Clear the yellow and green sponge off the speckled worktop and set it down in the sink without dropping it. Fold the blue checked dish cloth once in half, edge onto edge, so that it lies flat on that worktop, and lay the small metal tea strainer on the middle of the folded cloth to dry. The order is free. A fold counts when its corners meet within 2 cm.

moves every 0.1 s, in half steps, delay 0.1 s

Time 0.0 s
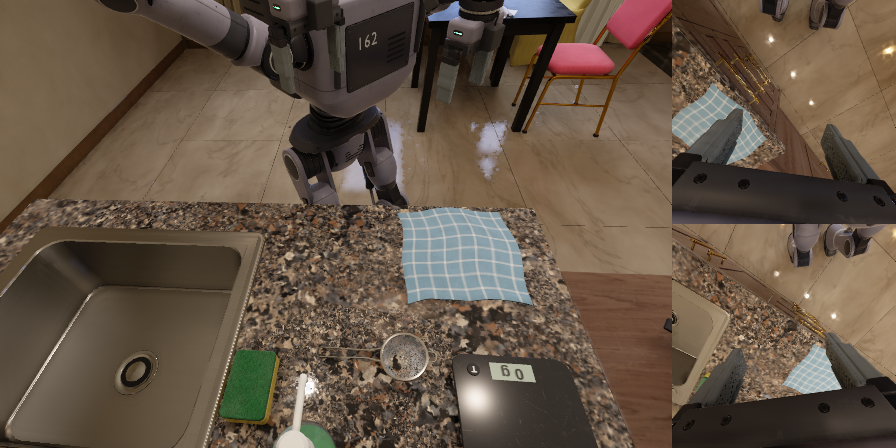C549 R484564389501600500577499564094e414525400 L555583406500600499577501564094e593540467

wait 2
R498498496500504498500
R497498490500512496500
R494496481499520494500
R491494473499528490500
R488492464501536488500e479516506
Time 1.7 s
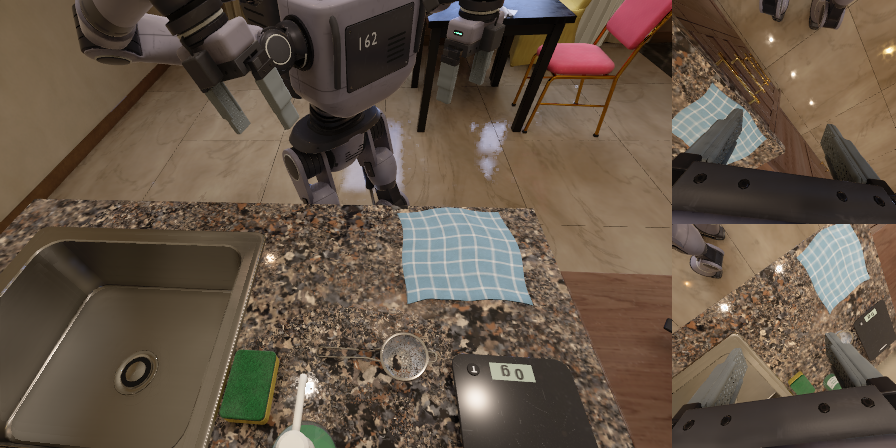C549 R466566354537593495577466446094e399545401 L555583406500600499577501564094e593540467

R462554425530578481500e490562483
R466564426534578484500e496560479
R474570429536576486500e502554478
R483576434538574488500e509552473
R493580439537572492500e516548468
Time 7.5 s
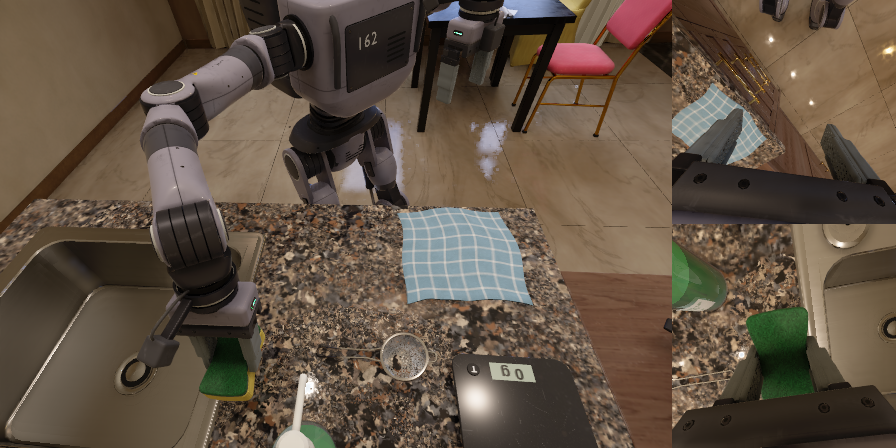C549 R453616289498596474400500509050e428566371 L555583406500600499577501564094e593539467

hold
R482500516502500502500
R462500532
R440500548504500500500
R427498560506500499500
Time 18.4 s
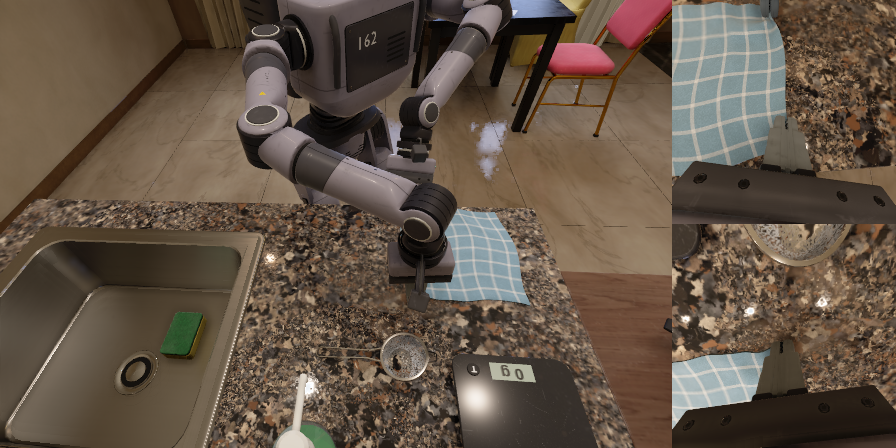C549 R523634321503600500400503505002e465577366 L525632366484580442405503530002e575561450

R504508500
hold
L504508498
hold
R506498499498500500500 L508500499
R512482499496500498500 L514484500
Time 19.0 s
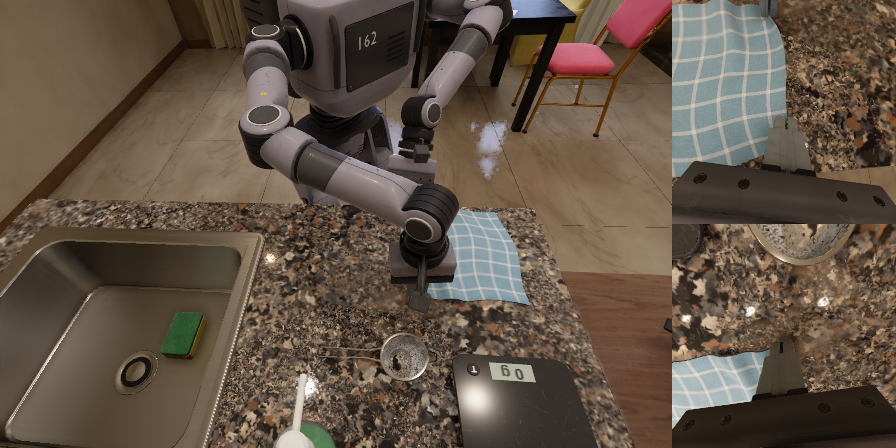C549 R523634321503600500400503505002e465577366 L525632366484580443405502530002e575562450

R520464498492500495500 L522466498
R528454499491500493500 L528456499
R538452498487502489500 L536454500
R551452498483502486500 L548454499
R559456498479502486500 L559458498
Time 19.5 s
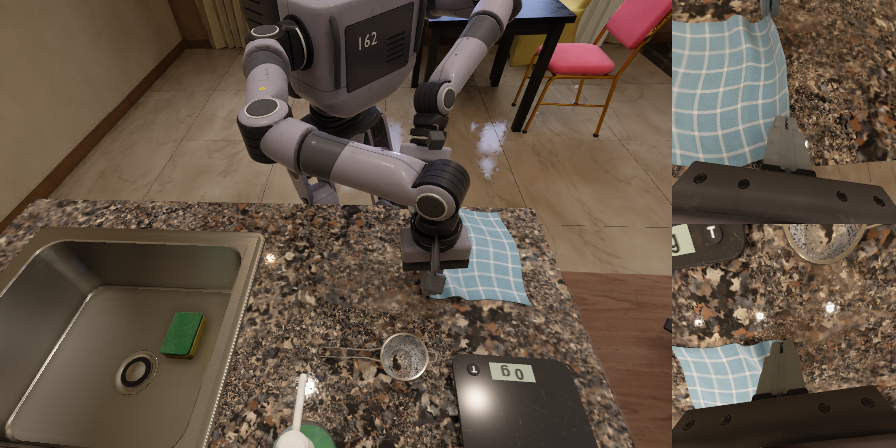C549 R530625321509599492401509505002e466573366 L532624365484581443405502530002e580558453

R566466499480502484500 L567468497
R571482498480502484500 L573482496
R573494496480504484500 L577496496
R573506498482504484500 L573508496
R569516498483502486500 L569516498
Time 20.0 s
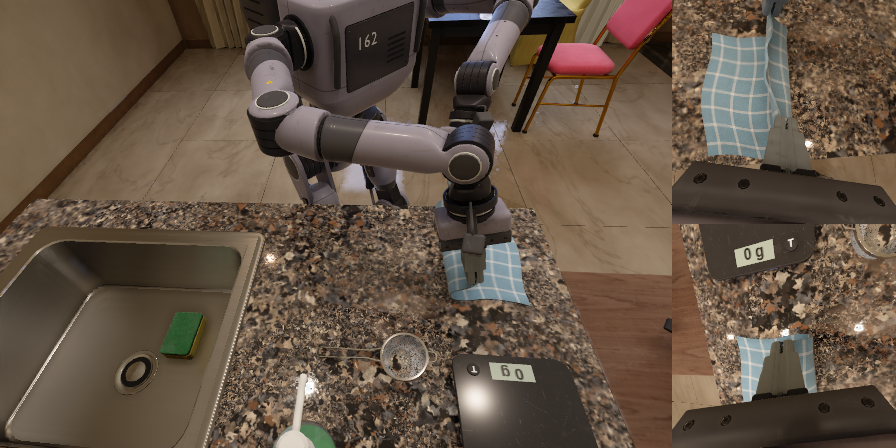C549 R547618320522594474403523504002e471571367 L550617365484581443405502530002e591557458

R563524497487502489500 L563524497
R561530497489502489500 L563528497
R553530498489502491500 L555532498
R540530498491502493500 L542530499
R532528498493502493500 L532528500
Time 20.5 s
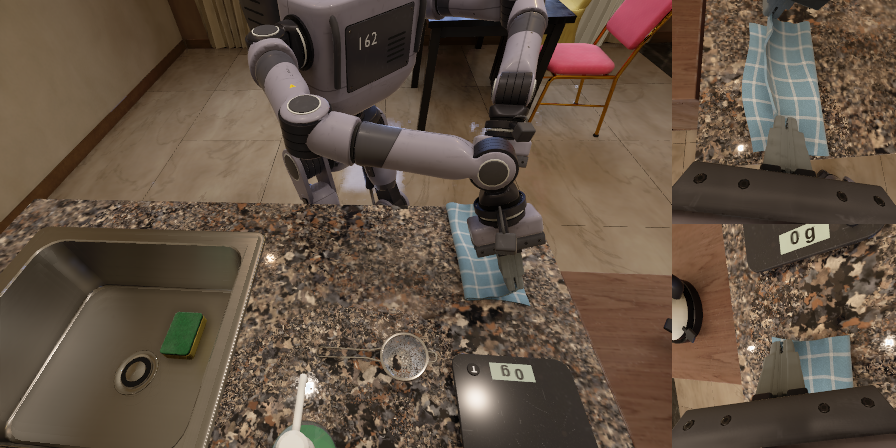C549 R564624319530587462406533503002e482575370 L567624364484581443404502530002e598564462

R526528499496502496500 L526528499
R518520500496502498500 L520522500
hold
R502502500
hold
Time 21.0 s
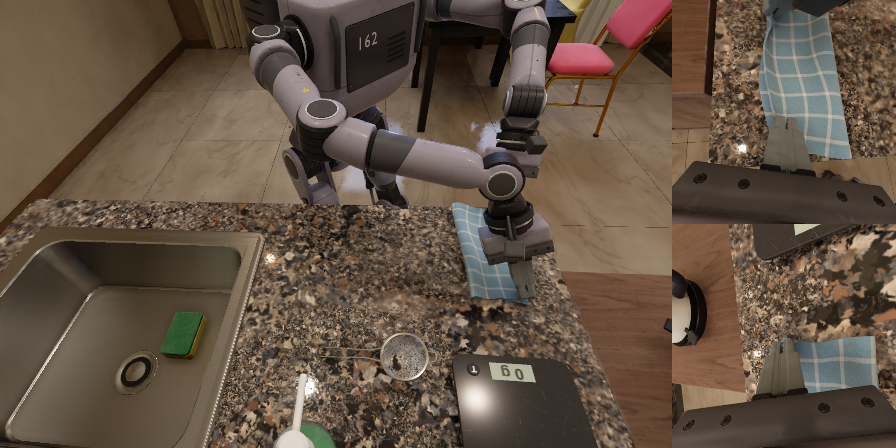C549 R570630319532585457407537503002e487579372 L573629364484581443404502529002e600568463

hold
hold
R500500500500500500518 L500500500500500500518
hold
hold
hold
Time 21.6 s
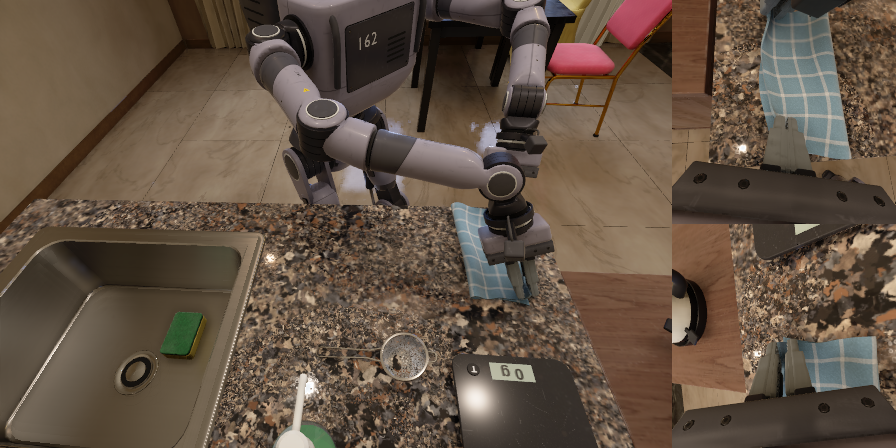C549 R570630319532585458407537503020e487579372 L573629364485581443404503529002e600568463

hold
hold
R502498498 L502500500
R513496495500500498500 L514504502
R527494493500500496500 L526508505
R533496490501500494500 L533508508
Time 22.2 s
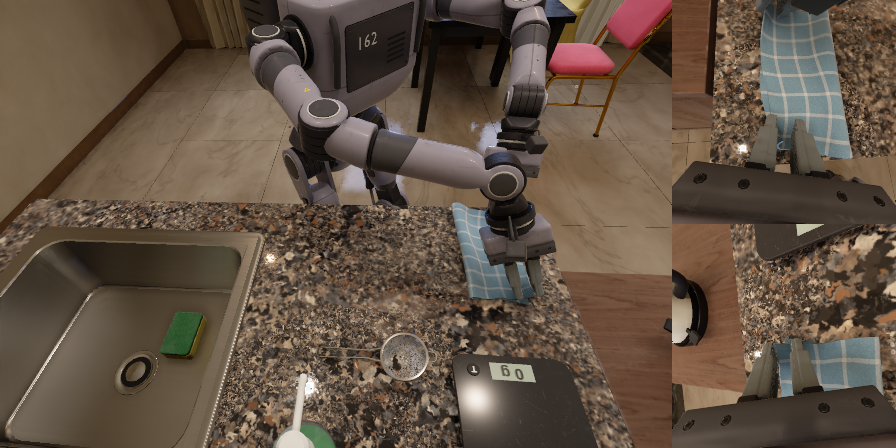C549 R571630318533585458407537503020e488579373 L574630364485581443404503529020e600568463

R531492491501500494500 L533498510
R519472496 L528478517
R502448500498498502500 L519456526500502500500
R478430502499490512500 L517434542
R458430499498480520500 L522422559504500498518e536442552
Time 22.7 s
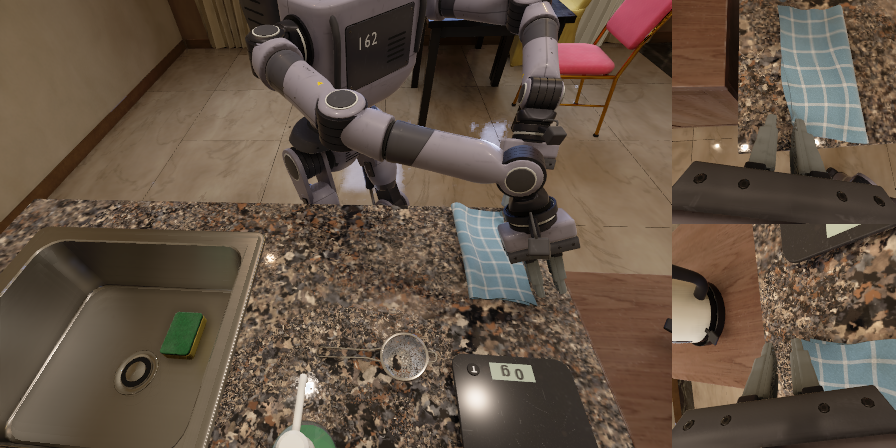C549 R577624317535584458408540503020e495576376 L582626368484581443405503530020e606567468

R445456492497468524500 L526430577510500497500e535438562
R435488487499458526503 L528446592514500498535e535448568
R432504482501454528500 L531458598516500498500e533458570
R430504480499452528500 L535460602519500496540
R430504482499454528500 L533462604519500494500
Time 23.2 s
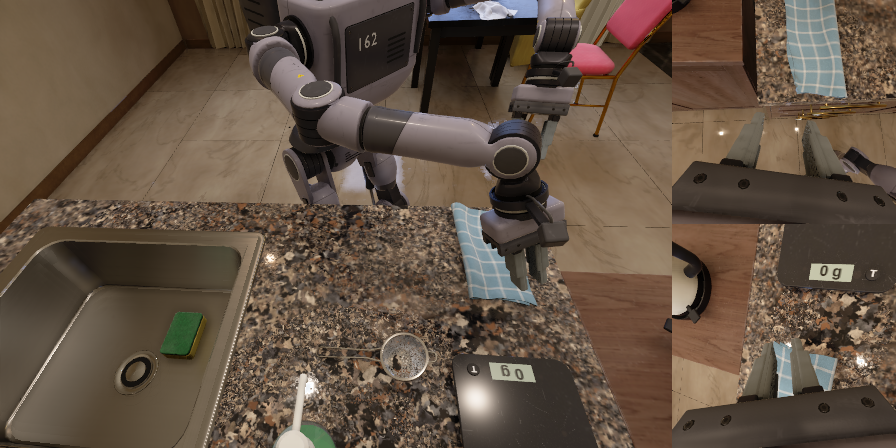C549 R562615315528590467406519473023e486570371 L589609389486585450405502530055e615553486

R428506480499454528500 L533462604519502494515
R430506480499452528500 L533464600521502496500
R430506480499454528500 L530468592518500498507
R428504480499454528500 L524474573514500498500
R428504480499454528503 L517482550510500497500
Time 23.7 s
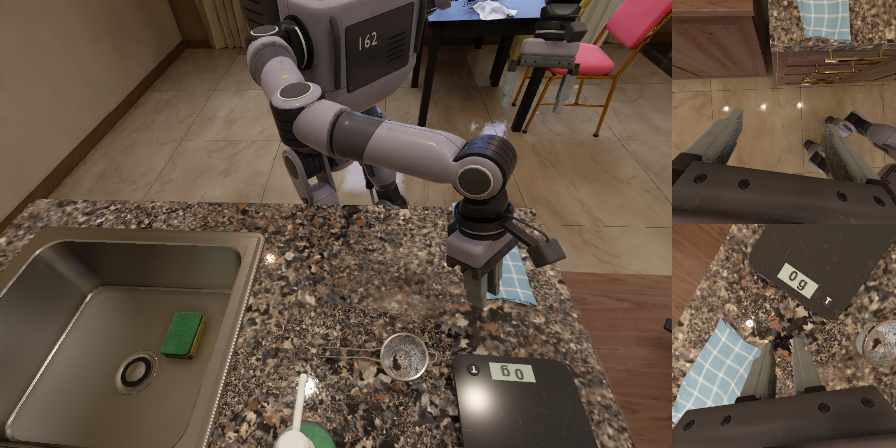C549 R543616310517596476424497435023e479569369 L598599415490593464405501530094e621546505

R430504478499452528500 L508492523
R428504478499452528500
R432502480499456526500
R436502481499460524500
R449502484500468520500
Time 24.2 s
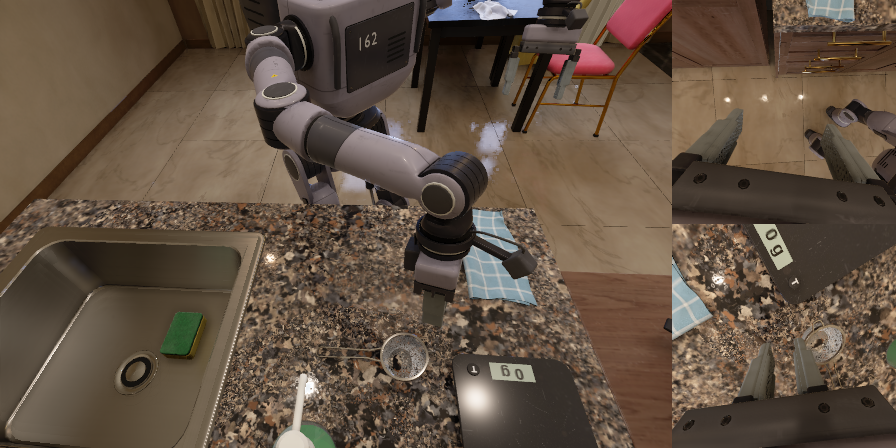C549 R524616305502598480461482410026e473568367 L600597422491594468405501530094e621545510

R467502490498478514500
R485502494
hold
R500500500500500500500
hold
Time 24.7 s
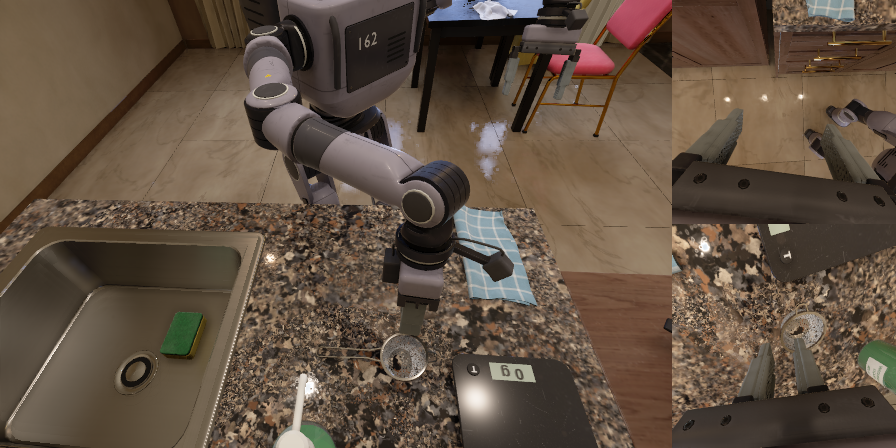C549 R516617302496598479479478405026e470568367 L600597422491594468405501530094e621545509

L498502498500500500493
L490508483500498500500
L480518464502496500479e488492458
L470528442504494500500
L462534427502492498465
L456540421502490498500
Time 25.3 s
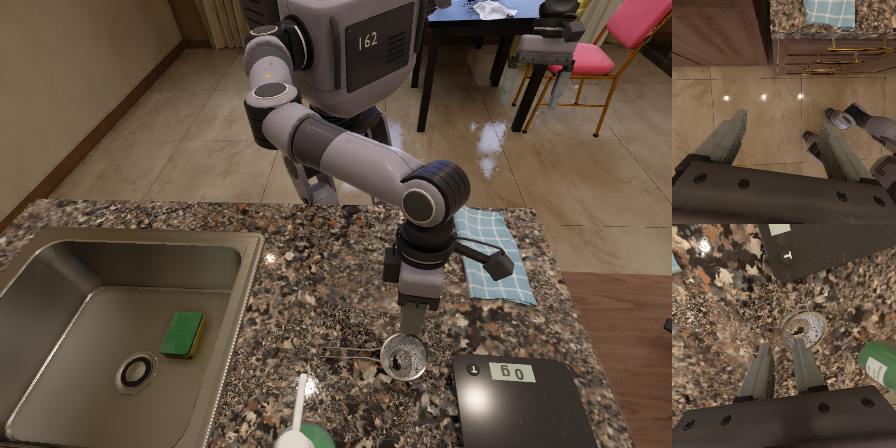C549 R516617302496598479479478405026e470568367 L596600415492595469404500528073e619544501

L455540419502490500485
L455540417502490500500
L453540416502490500485
L455540419502490498500
L455540417502490498486
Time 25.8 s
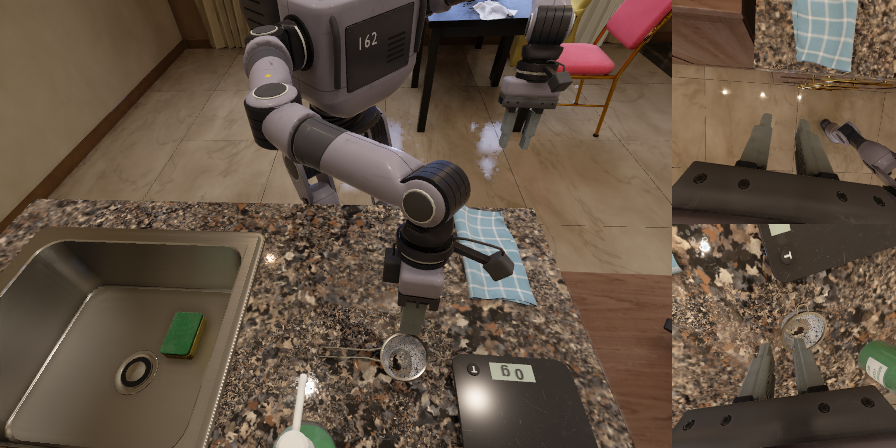C549 R516617302496598479479478405026e470568367 L584611393494596472402500519029e608549477

L455540419502490500500
L455540419502490500492
L463540430500492500500
L474540445500494500500
L494542467
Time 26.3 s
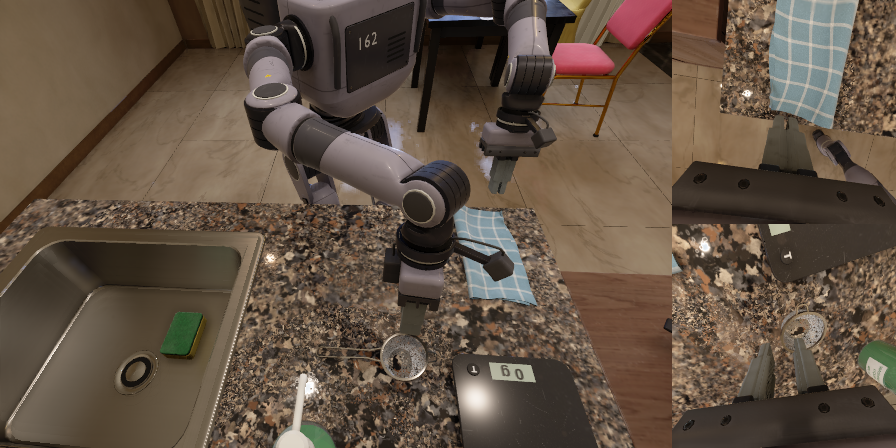C549 R516617302496598479479478405026e470568367 L572622372497597474401500511003e588560456

L510542485
L523528494
L527514497
L528508497
L526508499
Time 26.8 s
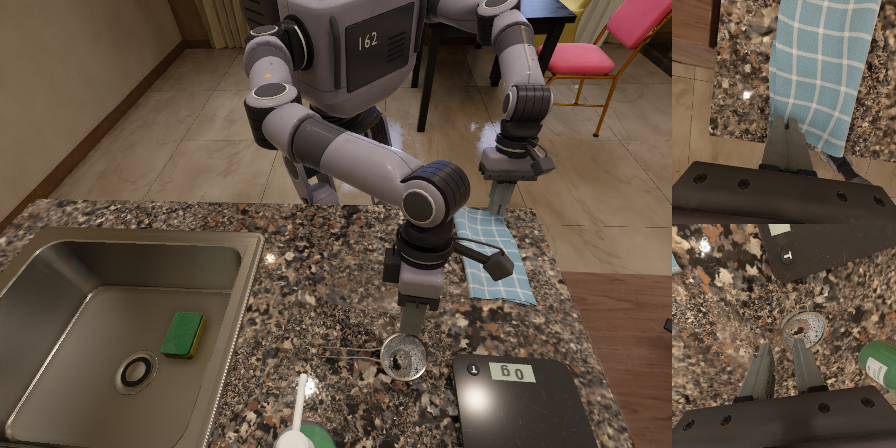C549 R516617302496598479479478405026e470568367 L575631367497597474400500509003e583568452

L516510500
L506512499
L500510498
L500498500
L502476504
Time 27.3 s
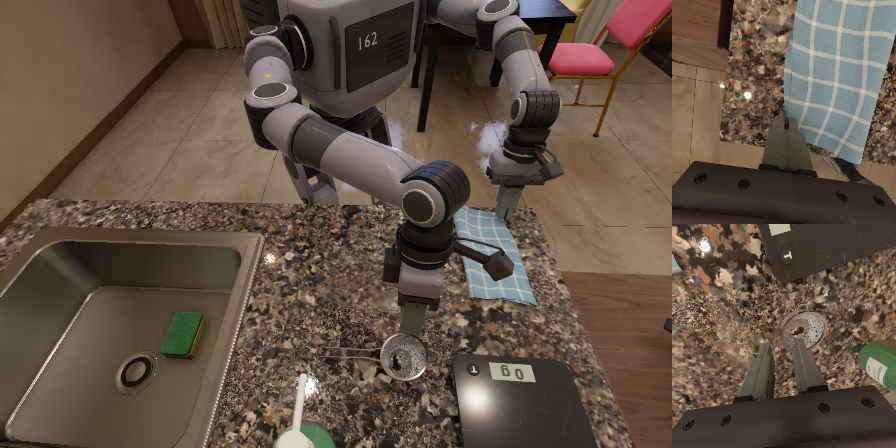C549 R516617302496598479479478405026e470568367 L578633367497597474400500509003e583570452

L505456513
L513448528
L525446543
L537450562e568438556
L546454577e573440568
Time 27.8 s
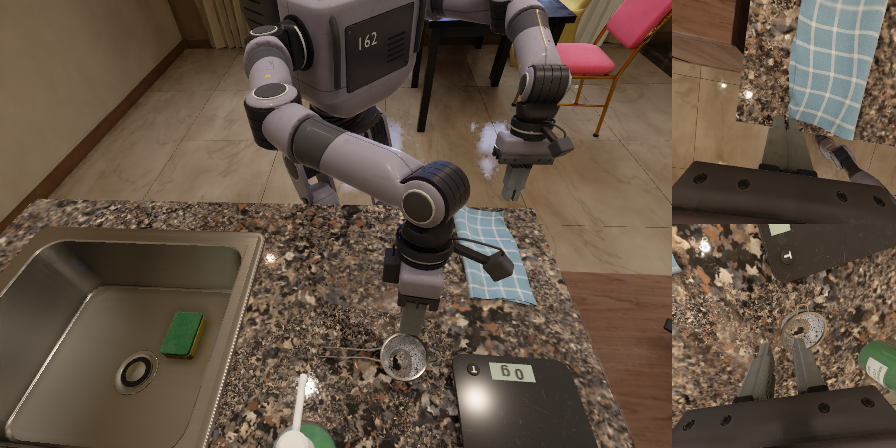C549 R516617302496598479479478405026e470568367 L581623372498597474400500509003e591561458

L551454584502500500500e570450576
L549456584
L549456582
L544462573
L536470558
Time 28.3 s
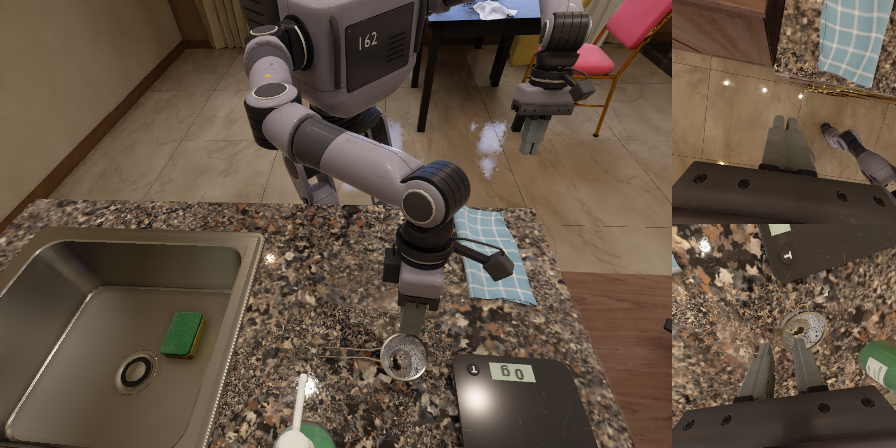C549 R516617302496598479479478405026e470568367 L594611394498596474400500509003e609548478

L524480539
L512490519
hold
hold
L498502498
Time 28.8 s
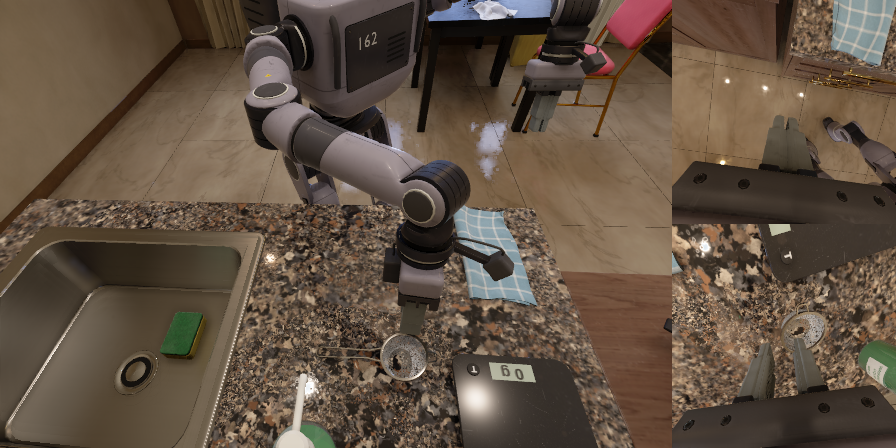C549 R516617302496598479479478405026e470568367 L599606403497597474400500509003e614546487

L489508489
L477516475
L464526460
L455534449
L448538442
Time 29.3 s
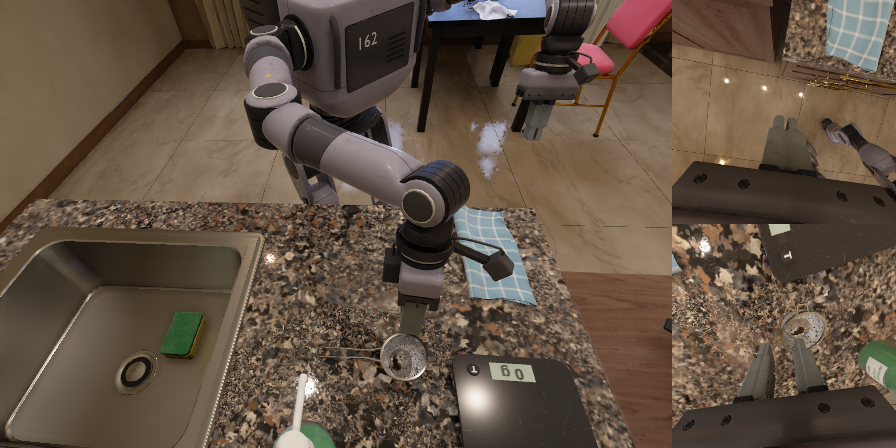C549 R516617302496598479479478405026e470568367 L595609398497597475400500509003e611547482

L446538440
L448536444
L453534449
L464526460
L475518473
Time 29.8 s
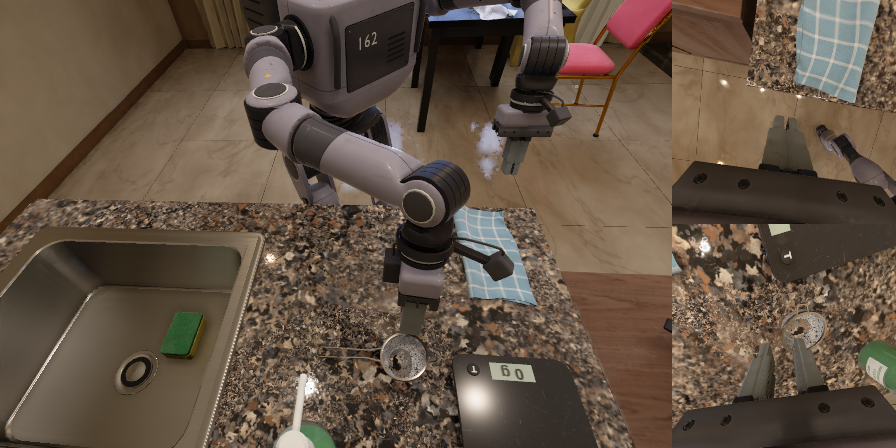C549 R516617302496598479479478405026e470568367 L581619383497597475400500509003e600554466

L487508487498498500500
L496502496
hold
hold
L490510481
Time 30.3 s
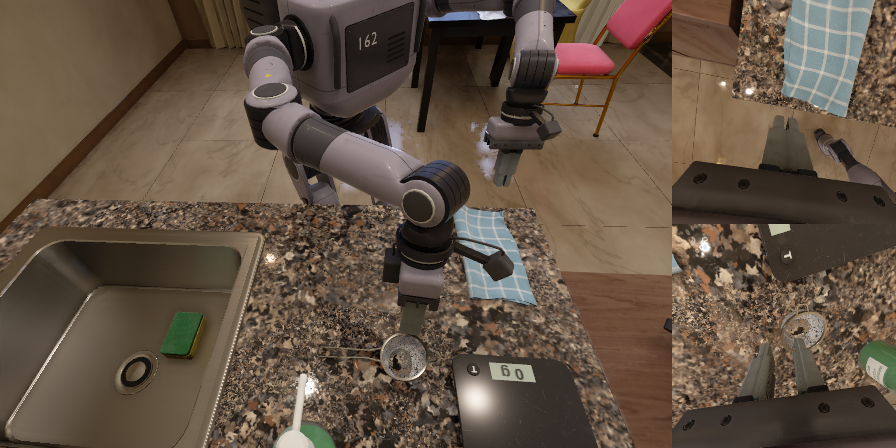C549 R516617302496598479479478405026e470568367 L578621379498597474400500508003e596556462

L480520462
L475532453502502500500
L483536456
L498536468
L510530481
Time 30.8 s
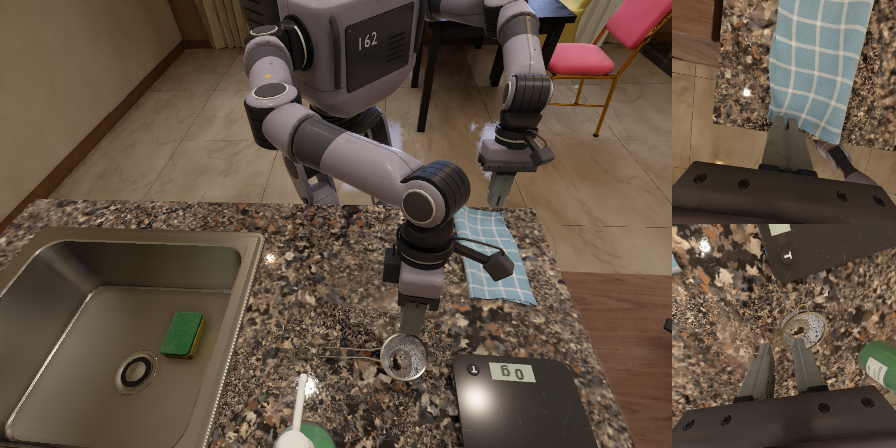C549 R516617302496598479479478405026e470568367 L573628369497597475400500509003e586564454

L521522490
L523516496
L518512498
L510512499
L504508498
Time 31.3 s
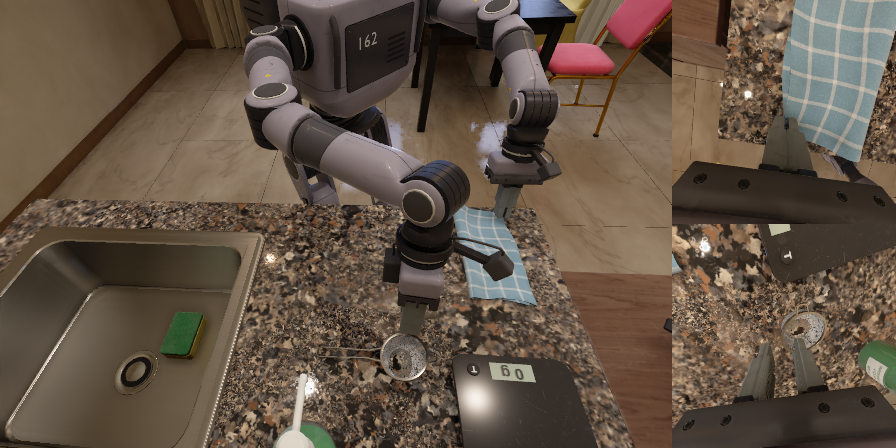C549 R516617302496598479479478405026e470568367 L578634367498597475400500509003e583569452

hold
hold
L502500500
L502482504
L503462510500500500513
L512446523
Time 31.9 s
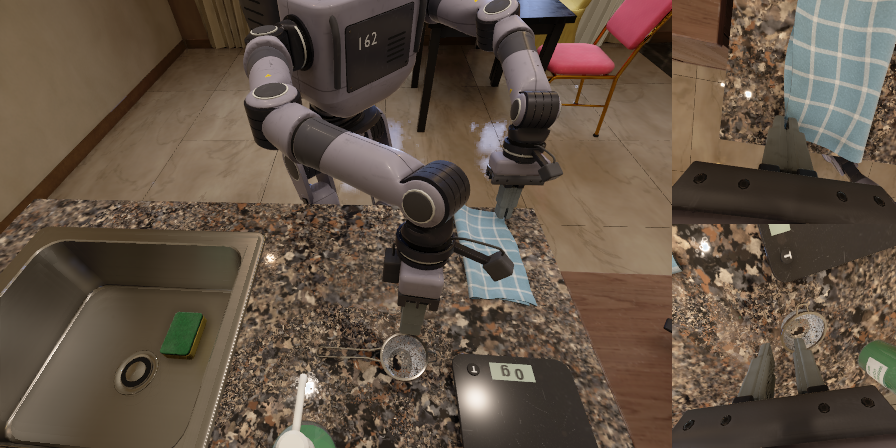C549 R516617302496598479479478405026e470568367 L578633368498597475400500509003e584569453

L524444541500500500537
L538448560e570440556
L546452577500500500539
L551454586
L551456584500500500521
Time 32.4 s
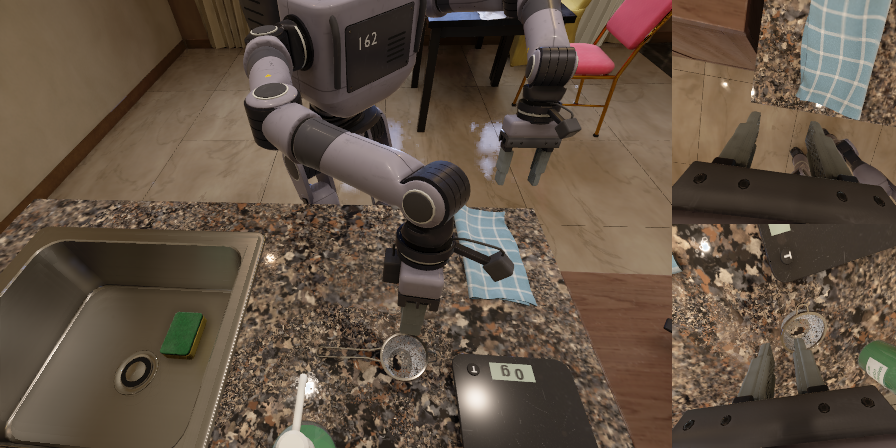C549 R516617302496598479479478405026e470568367 L586619380498597474400500509064e599555465

L550456580
L544460575502500500509
L536468560
L524478541
L512490519
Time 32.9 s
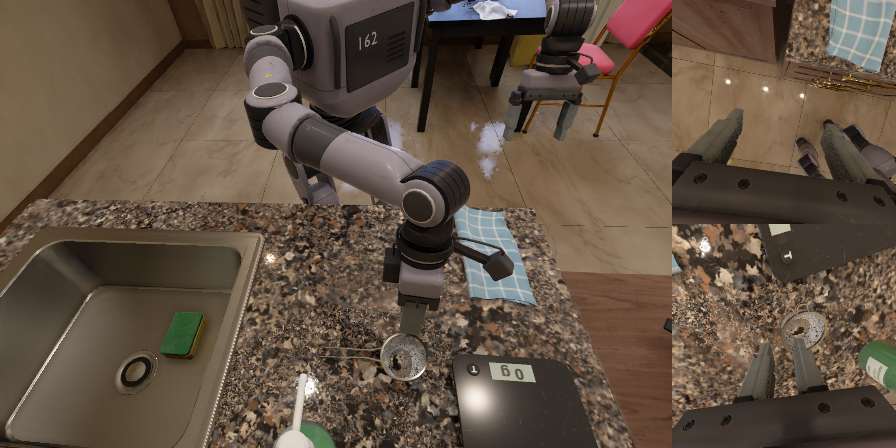C549 R516617302496598479479478405026e470568367 L598608400498597474400501509094e613547485

L505498507
hold
L500500500
R500502500
R498516498
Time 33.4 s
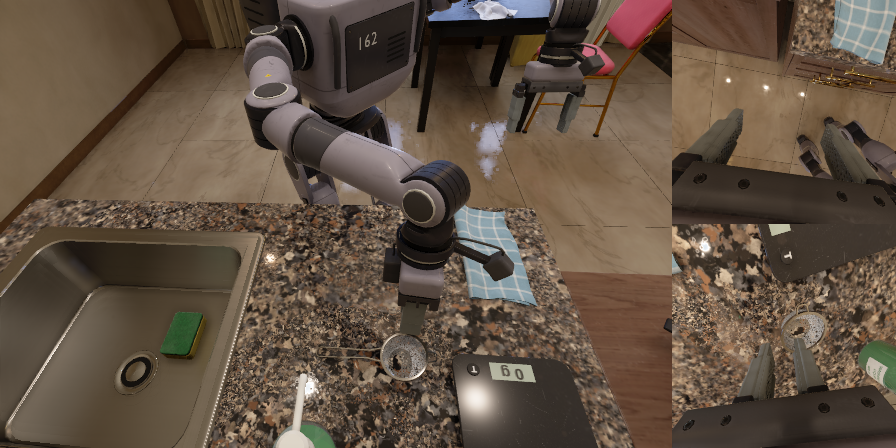C549 R516617302496598479479478405026e470568367 L599607403498597475400500509094e614546487

R498532496
R497540494
R499540494
R497538494
R498532496
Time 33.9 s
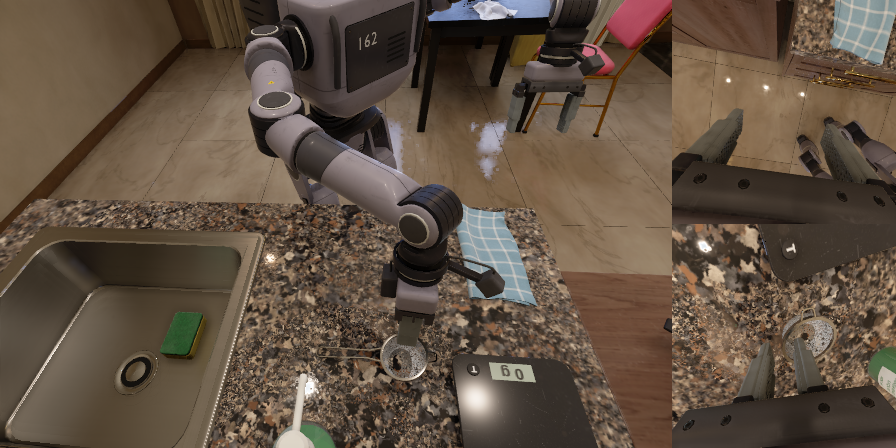C549 R516626301495598479479478405026e470571367 L599607403498597475400500509094e614546487

R498520498
hold
hold
R500498500500500500474
hold
hold
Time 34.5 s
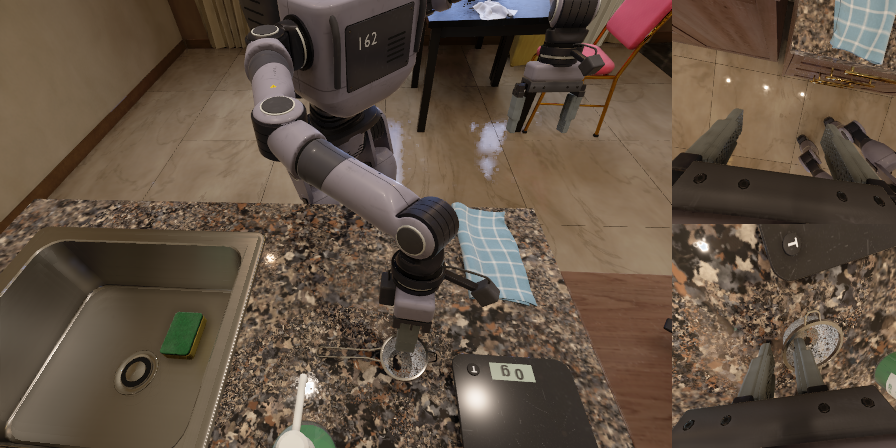C549 R515629300495598479479478405026e471573367 L599607403498597475400500509094e614546487

hold
hold
hold
hold
R499488506
R497474512
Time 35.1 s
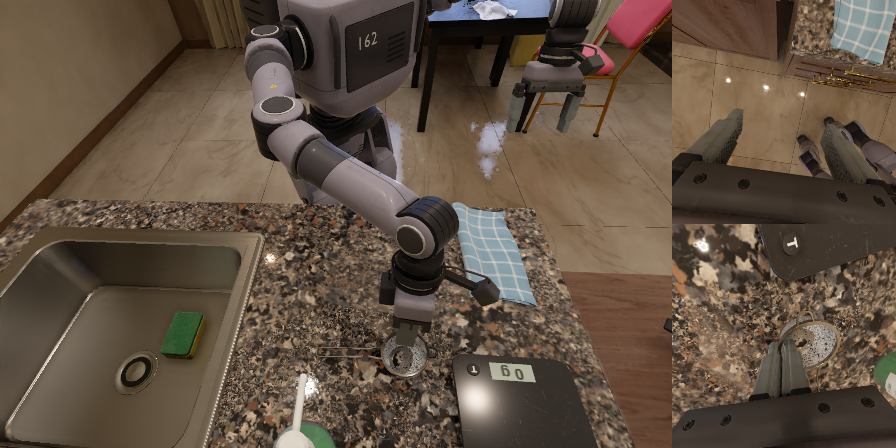C549 R515629300495598479479478405006e471573367 L599607403498597475400500509094e614546487

R492460515
R490456519
R492460515
R495472511
R497486506
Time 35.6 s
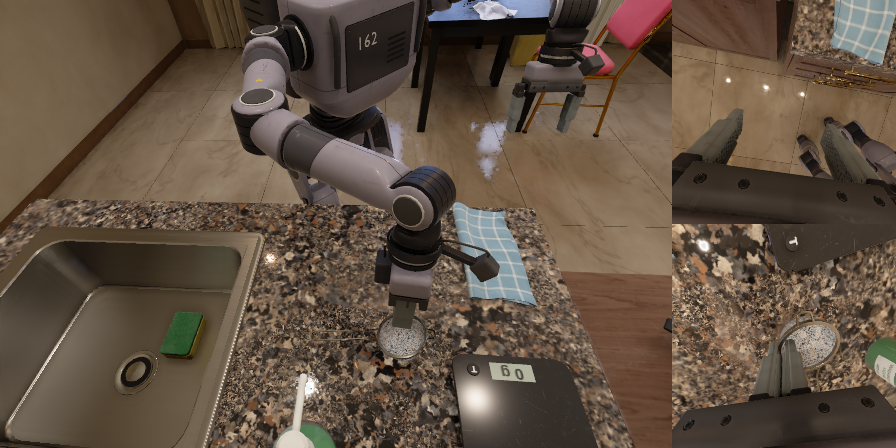C549 R514619304496598479479478405006e464569366 L599607403498597475400500509094e614546487

hold
hold
hold
R509500509500492500500
R516500518500484500500
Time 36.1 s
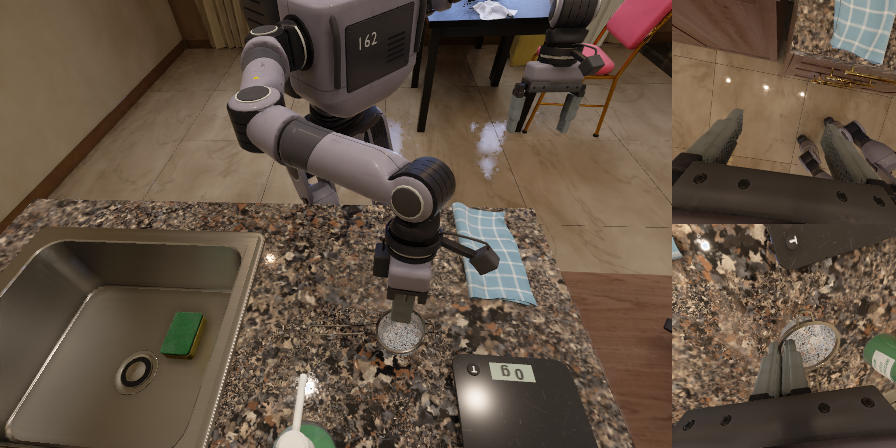C549 R513618305496598479480478404006e463568366 L599607403498597475400500509094e614546487

R525500529500474500500
R530500536500468500500
R534500538500464500500
R534500538502464500500
R534502540502464500500
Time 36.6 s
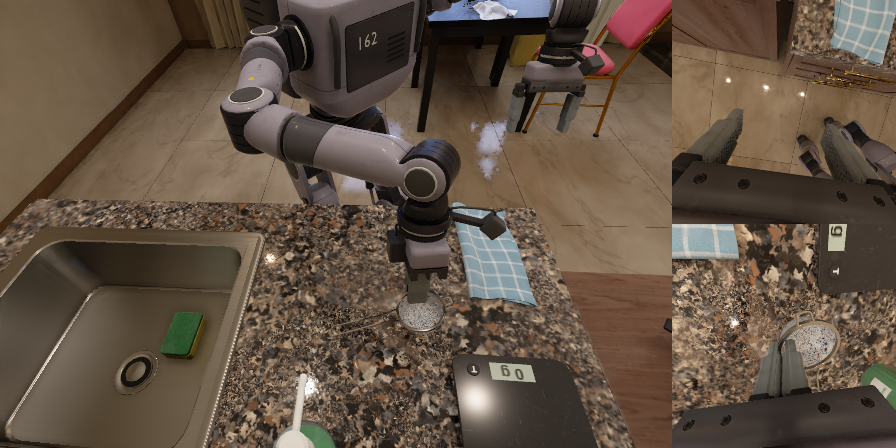C549 R521617313501598478506478403006e461568365 L599607403498597475400500509094e614546487

R536502540500462500500
R534500540500464500500
R534498540500464500500
R536500540500464500500
R536500540500464500500
